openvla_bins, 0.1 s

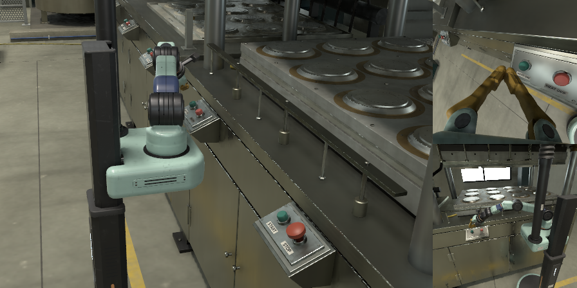R -116 -209 1873, 19 28 94, 36 87 -33, 0. Camera 1537, 3 -92 -40

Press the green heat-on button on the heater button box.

128 128 128 128 128 128 0
